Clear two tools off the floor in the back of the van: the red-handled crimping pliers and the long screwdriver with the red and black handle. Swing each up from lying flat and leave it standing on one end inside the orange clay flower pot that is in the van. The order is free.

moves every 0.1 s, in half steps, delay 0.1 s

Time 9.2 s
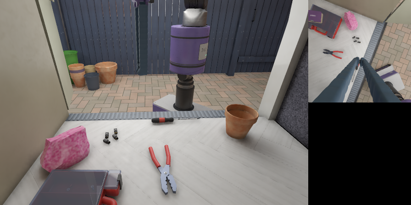C528 R484560438498600500472500596004e523379508

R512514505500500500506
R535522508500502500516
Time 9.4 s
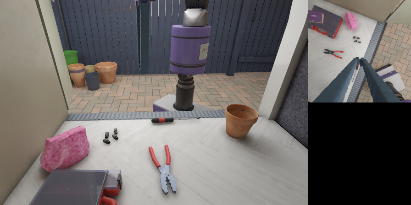C528 R485559438498600500471500596004e524379508

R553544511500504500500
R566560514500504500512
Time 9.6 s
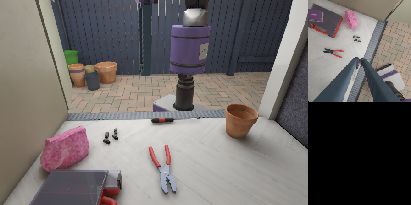C528 R488561439498600500472500596019e525379507

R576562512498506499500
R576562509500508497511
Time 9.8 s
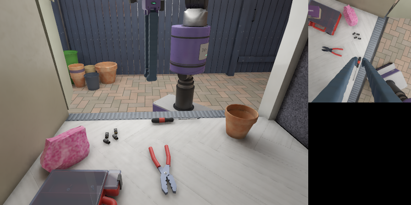C528 R495568440498600500474500596031e528380504

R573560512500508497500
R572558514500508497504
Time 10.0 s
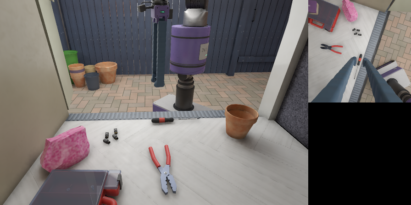C528 R504575441498600500476500597042e531383500

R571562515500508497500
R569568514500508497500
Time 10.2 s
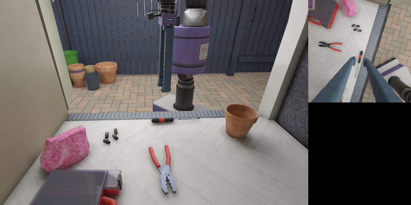C528 R512582442498600500479500598046e534385497

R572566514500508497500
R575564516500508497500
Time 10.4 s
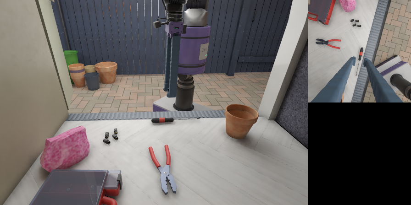C528 R519590444498600500482499598046e537389492

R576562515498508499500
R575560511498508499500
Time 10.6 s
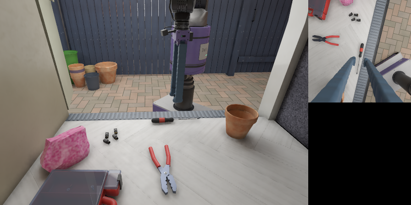C528 R527597445499600501485499599046e541393488

R572564511500506497500
R566564509497506497500
